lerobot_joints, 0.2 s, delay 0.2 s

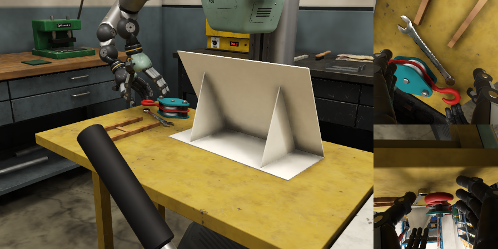R joints 81 56 -118 102 -44 30 -72, 380 -184 893, -33 60 -73, -88 -47 0, 64, tips 0 -42 145, 23 40 147, 0 40 147, -23 41 147. L joints 98 -8 -117 89 -70 20 -37, 408 -46 951, -18 15 -97, 72 -65 -24, 125, tips 0 72 146, 23 -74 146, 0 -71 147, -23 -74 147. Torso joints 831. Base. Camera 864 1139 1263, -44 -84 -32, -89 46 0
{"right_j1.pos": 81.3, "right_j2.pos": 55.8, "right_j3.pos": -117.8, "right_j4.pos": 102.1, "right_j5.pos": -44.4, "right_j6.pos": 29.5, "right_j7.pos": -72.3, "right_grip.pos": 51, "right_thumb_x.pos": 0.0, "right_thumb_y.pos": -41.8, "right_thumb_z.pos": 145.3, "right_index_x.pos": 23.0, "right_index_y.pos": 40.2, "right_index_z.pos": 147.0, "right_middle_x.pos": 0.0, "right_middle_y.pos": 40.1, "right_middle_z.pos": 146.9, "right_ring_x.pos": -23.0, "right_ring_y.pos": 40.8, "right_ring_z.pos": 146.7, "left_j1.pos": 98.5, "left_j2.pos": -7.7, "left_j3.pos": -117.4, "left_j4.pos": 88.5, "left_j5.pos": -69.6, "left_j6.pos": 20.3, "left_j7.pos": -37.5, "left_grip.pos": 99, "left_thumb_x.pos": 0.0, "left_thumb_y.pos": 71.8, "left_thumb_z.pos": 146.1, "left_index_x.pos": 23.0, "left_index_y.pos": -74.0, "left_index_z.pos": 146.4, "left_middle_x.pos": 0.0, "left_middle_y.pos": -71.1, "left_middle_z.pos": 147.4, "left_ring_x.pos": -23.0, "left_ring_y.pos": -74.1, "left_ring_z.pos": 146.7, "t1.pos": 831.1, "forward.pos": 0.0, "left.pos": 0.0, "turn_left.pos": 0.0}

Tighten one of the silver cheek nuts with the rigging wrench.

{"right_j1.pos": 82.5, "right_j2.pos": 56.7, "right_j3.pos": -117.3, "right_j4.pos": 104.6, "right_j5.pos": -45.3, "right_j6.pos": 27.6, "right_j7.pos": -71.1, "right_grip.pos": 67, "right_thumb_x.pos": 0.0, "right_thumb_y.pos": -53.6, "right_thumb_z.pos": 145.3, "right_index_x.pos": 23.0, "right_index_y.pos": 52.2, "right_index_z.pos": 147.0, "right_middle_x.pos": 0.0, "right_middle_y.pos": 52.2, "right_middle_z.pos": 147.0, "right_ring_x.pos": -23.0, "right_ring_y.pos": 52.4, "right_ring_z.pos": 146.7, "left_j1.pos": 98.0, "left_j2.pos": -6.0, "left_j3.pos": -117.0, "left_j4.pos": 89.0, "left_j5.pos": -69.3, "left_j6.pos": 18.8, "left_j7.pos": -34.4, "left_grip.pos": 84, "left_thumb_x.pos": 0.0, "left_thumb_y.pos": 60.4, "left_thumb_z.pos": 145.3, "left_index_x.pos": 23.0, "left_index_y.pos": -61.6, "left_index_z.pos": 146.7, "left_middle_x.pos": 0.0, "left_middle_y.pos": -60.2, "left_middle_z.pos": 146.9, "left_ring_x.pos": -23.0, "left_ring_y.pos": -62.0, "left_ring_z.pos": 146.9, "t1.pos": 831.1, "forward.pos": 0.0, "left.pos": 0.0, "turn_left.pos": 0.0}
